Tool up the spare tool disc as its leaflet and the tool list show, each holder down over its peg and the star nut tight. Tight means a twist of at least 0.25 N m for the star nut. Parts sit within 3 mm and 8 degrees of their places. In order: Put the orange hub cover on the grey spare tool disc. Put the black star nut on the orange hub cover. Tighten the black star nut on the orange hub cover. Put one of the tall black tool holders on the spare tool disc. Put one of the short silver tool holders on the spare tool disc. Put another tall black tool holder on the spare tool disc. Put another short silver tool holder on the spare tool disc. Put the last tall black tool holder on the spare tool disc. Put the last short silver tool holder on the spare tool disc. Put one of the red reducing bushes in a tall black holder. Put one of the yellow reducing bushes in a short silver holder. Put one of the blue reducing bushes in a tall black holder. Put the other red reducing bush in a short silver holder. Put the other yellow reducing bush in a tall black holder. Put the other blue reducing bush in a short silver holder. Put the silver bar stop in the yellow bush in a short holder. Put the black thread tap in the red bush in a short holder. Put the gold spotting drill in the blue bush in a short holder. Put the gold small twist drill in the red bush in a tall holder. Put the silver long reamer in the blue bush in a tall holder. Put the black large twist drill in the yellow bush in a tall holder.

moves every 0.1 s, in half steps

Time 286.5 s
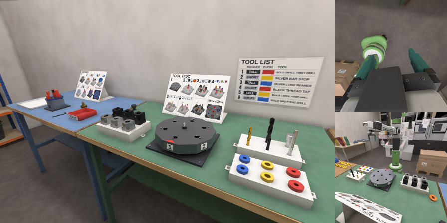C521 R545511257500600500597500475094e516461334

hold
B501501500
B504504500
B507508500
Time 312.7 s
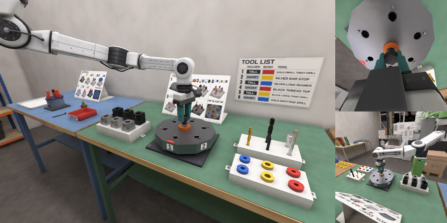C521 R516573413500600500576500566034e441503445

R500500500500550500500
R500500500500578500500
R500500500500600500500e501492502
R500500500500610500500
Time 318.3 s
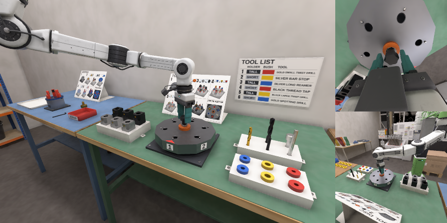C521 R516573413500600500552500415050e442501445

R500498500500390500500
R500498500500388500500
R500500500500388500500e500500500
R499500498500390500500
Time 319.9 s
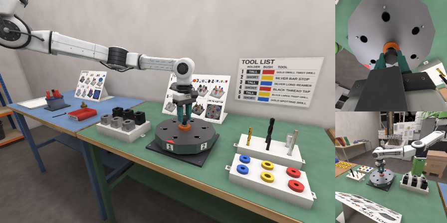C521 R516573413500600500586500551034e441503445

hold
hold
R500500500500504500500
R500500500500524500500
R500500500500548500500e501492502
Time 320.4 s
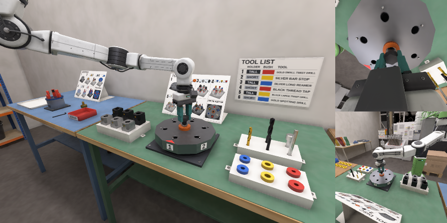C521 R516573413500600500590500544034e441503445

R500500500500574500500
R500500500500596500500
R498500501500606500500
R498500501500606500500e500494503
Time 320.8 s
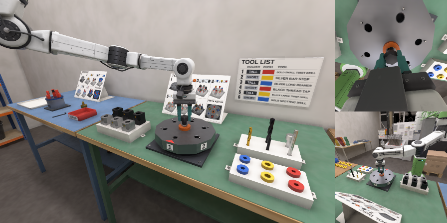C521 R516573413500600500598500480034e441502445

R500500500500606500500
R500500500500608500500
R500500500500608500500e501492502
R500500500500608500500
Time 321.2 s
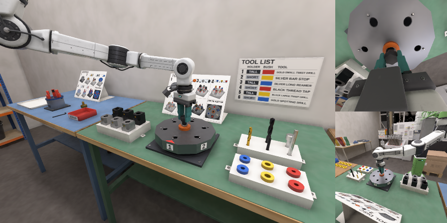C521 R516573413500600500562500421034e441501445

R500500500500608500500
R500500500500608500500
R500500500500608500500e503492500
R500500500500608500500
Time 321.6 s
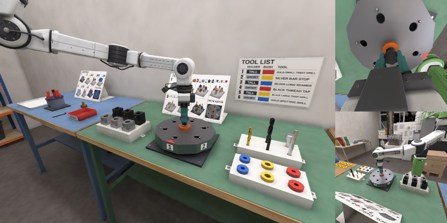C521 R516573413500600500475500403034e442500445

R500500500500608500500
R500500500500608500500
R500500500500608500500e502494499
R500500500500606500500
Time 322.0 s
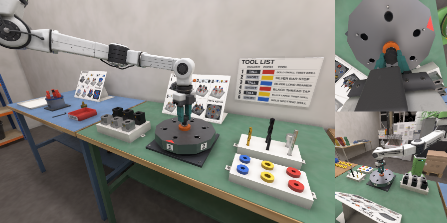C521 R516573413500600500413500451034e442499445

R500500500500606500500
R500500500500608500500e504494499
R500500500500608500500
R500500500500608500500
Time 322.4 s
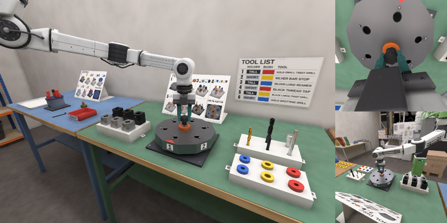C521 R516573413500600500404500529034e442498445

R500500500500608500500
R500500500500608500500e500496500
R500500500500608500500
R500500500500604500500
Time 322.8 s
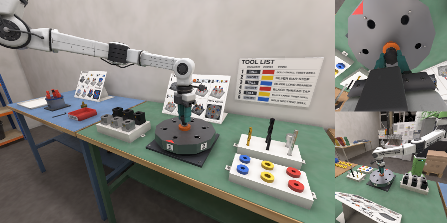C521 R516573413500600500455500589034e442498445

R500500500500586500500
R500500500500562500500e504492499
R500500500500532500500
R500500500500510500500
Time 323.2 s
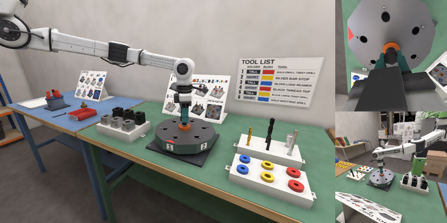C521 R516573413500600500500500600034e442497445

hold
hold
R500500500500500500516
hold
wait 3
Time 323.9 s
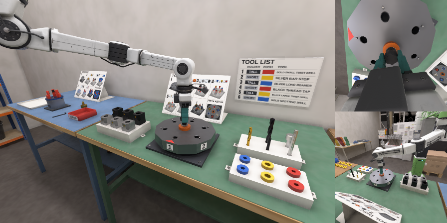C521 R517573413500600500501500600041e442497445

hold
hold
hold
R498500501500480500500
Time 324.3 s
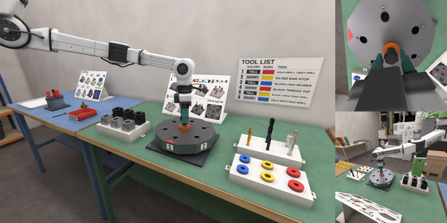C521 R517573413500600500499500600050e442497445

R498500501500446500500
R500498500500418500500
R502498499500400500500
R500500500500392500500e502500499
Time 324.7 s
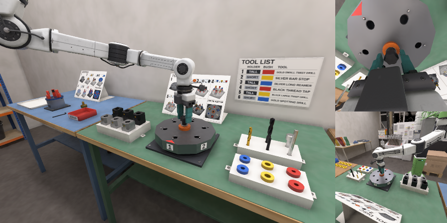C521 R516573413500600500440500580050e442498445

R500500500500390500500
R500498500500388500500
R499498498500388500500
R499498498501390502500e500500497
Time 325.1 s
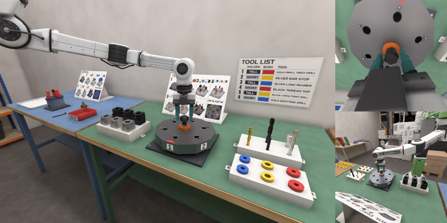C521 R516573413500600500400500509050e442499445

R500500500501390502500
R500500500500388500500
R500500500500388500500e498500501
R500500500500390500500
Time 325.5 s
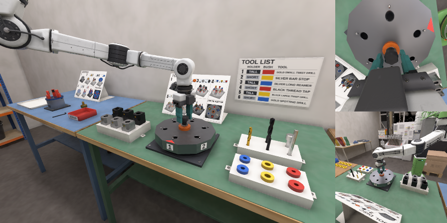C521 R517573413500600500427500432050e442500445

R500498500500390500500
R497500500500388500500e498504501
R500500500500388500500
R500498500500390500500
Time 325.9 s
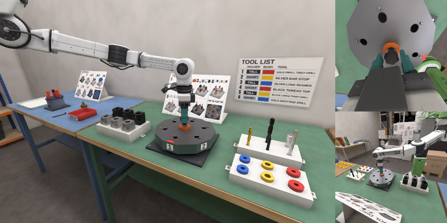C521 R516573413500600500501500400050e442500445

R500500500500390500500e502500499
R500500500500390500500
R500498500500388500500
R499500498500388500500
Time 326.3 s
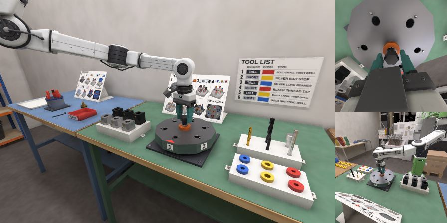C521 R517573413500600500575500434050e441501445

R499500498500390500500e500502500
R500500500500390500500
R501498502500388500500
R499500498500394500500e500502500
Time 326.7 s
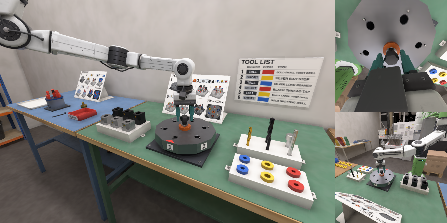C521 R516573413500600500599500510050e441502445

R499498498500406500500
R500498500500432500500
R500500500500466500500
hold
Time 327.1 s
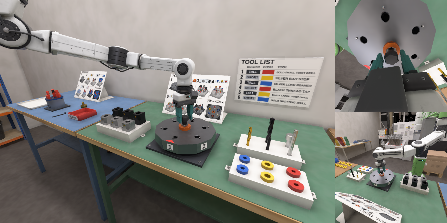C521 R516573413500600500587500550050e441503445

hold
R500500500500502500460
R500500500500502500460
R500498500500500500460
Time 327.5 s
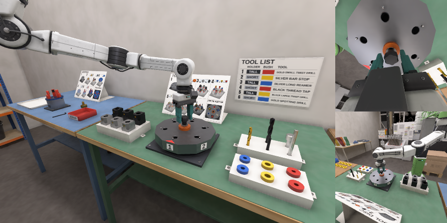C521 R516573413500600500587500549050e441503444

hold
hold
R500500500500500500460
R500500500500500500465
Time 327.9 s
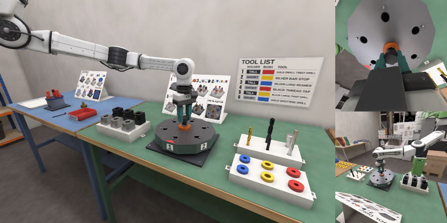C521 R516573413500600500587500549034e441503445

hold
R500500500500520500500
R500500500500554500500
R500500500500584500500
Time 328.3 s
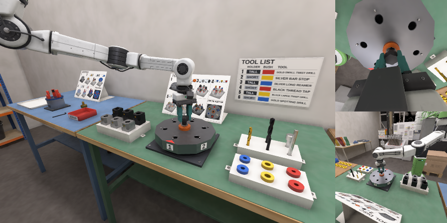C521 R516573413500600500597500524034e441503445

R500500500500602500500e501492502
R500500500500608500500
R500500500500610500500
R500500500500612500500e503492500
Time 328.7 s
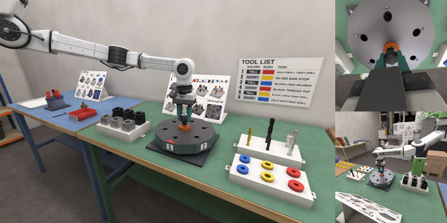C521 R516573413500600500584500446034e441502445

R500500500500612500500
R500500500500610500500
R500500500500610500500
R500500500500612500500e504492499
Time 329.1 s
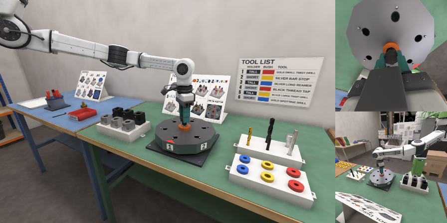C521 R517573413500600500517500401034e441501445

R498500501500612500500
R498500501500610500500
R498500501500610500500
R500500500500612500500e500496500
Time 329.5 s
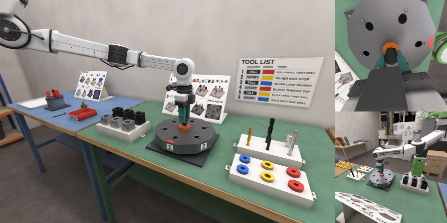C521 R516573413500600500438500421034e442500445

R500500500500612500500
R500500500500612500500
R498500501500610500500e503496500
R498500501500610500500
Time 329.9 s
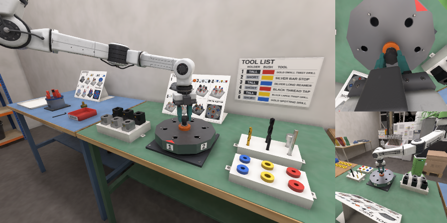C521 R516573413500600500400500493034e442499445

R498500501500612500500
R498500501500612500500e504494499
R500500500500610500500
R500500500500610500500
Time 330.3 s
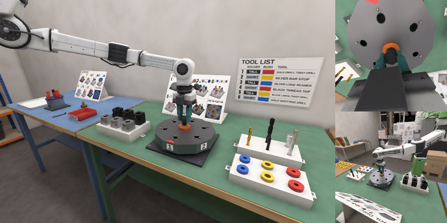C521 R516574413500600500427500569034e442498445

R500500500500612500500
R500500500500606500500e502496499
R500500500500596500500
R500500500500570500500
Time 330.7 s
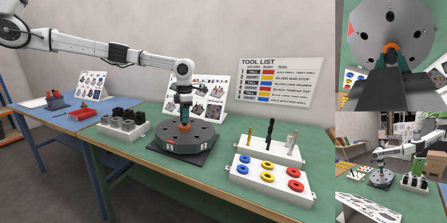C521 R516574413500600500493500600034e442498445

R500500500500534500500
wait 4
R500500500500500500516
hold
hold
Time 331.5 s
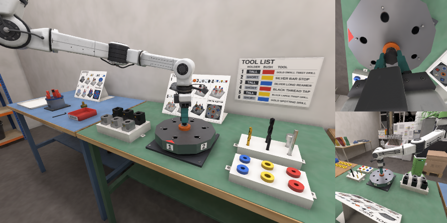C521 R516574413500600500502500600034e442498445

hold
hold
hold
R500498500500480500500
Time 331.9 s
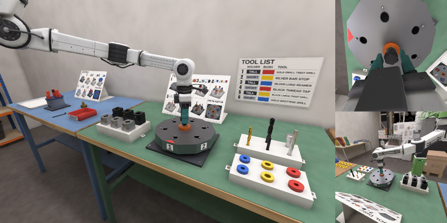C521 R516574413500600500502500600050e442498445

R500498500500446500500e503494500
R500500500500416500500
R500500500500400500500
R497500500500392500500
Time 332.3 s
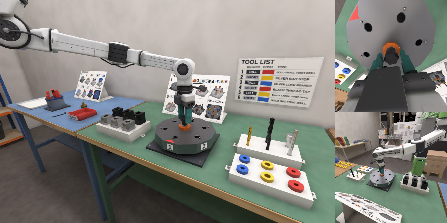C521 R517574413500600500457500590050e442498445

R500498500500390500500e500500500
R500498500500388500500
R500500500501388502500
R500500500501390502500
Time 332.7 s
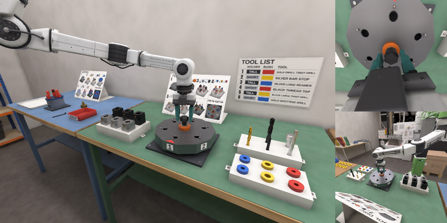C521 R516574413500600500402500519050e442499445

R499500498500390500500e501496502
R499500498500388500500
R498498501500388500500
R500498500500390500500
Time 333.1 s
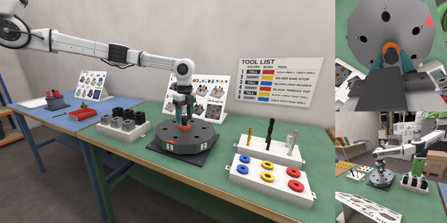C521 R516574413500600500420500440050e442499445

R500500500501390502500
R500500500501388502500e500500497
R500500500500388500500
R500498500500390500500
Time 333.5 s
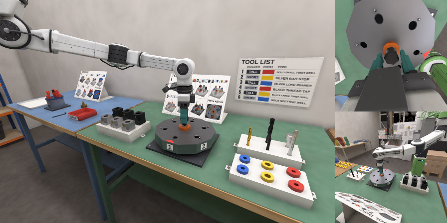C521 R517574413500600500490500400050e442500445

R499500498500390500500e498502501
R500500500500388500500
R500500500500388500500
R500500500500390500500
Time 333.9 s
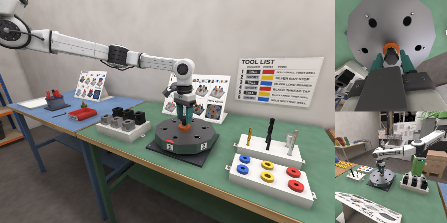C521 R517574413500600500567500426050e441501445

R500498500500390500500e500500500
R500500500500390500500
R500498500500388500500
R497500500500394500500
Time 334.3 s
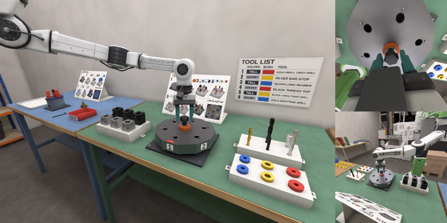C521 R516574413500600500600500500050e441502445

R500498500500404500500e500500500
R500500500500432500500
R500500500500468500500
hold
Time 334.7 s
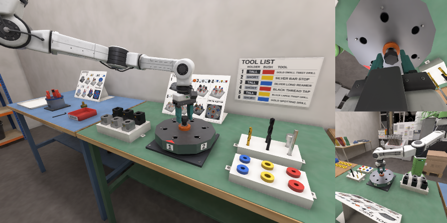C521 R516574413500600500587500548050e441503445

hold
R500498500500500500460
R500498500500500500460
R500498500500500500460
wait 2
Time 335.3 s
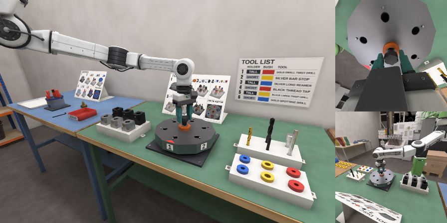C521 R516574413500600500587500549040e441503445

R499500498500502500460
hold
hold
R500500500500518500500
